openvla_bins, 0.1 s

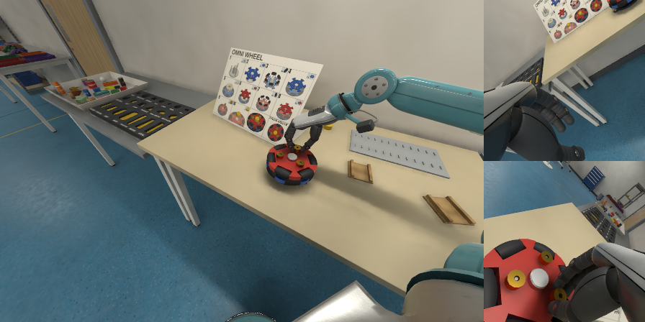R 173 -42 495, -2 71 71, -92 -30 27, 13, tips 15 33 124, 24 62 125, 7 62 125. L -428 160 167, 0 72 70, -22 68 -70, 31, tips 15 -24 125, 24 -70 126, 6 -70 125. Base. Head -23 44. Camera 404, 0 -72 -70

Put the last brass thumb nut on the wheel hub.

128 128 128 129 152 151 0 128 128 128 128 128 128 128 128 128 128 128 128 128 128 128 83 128 128 128 128 128 128 128 128 128 128 128 128 128 128
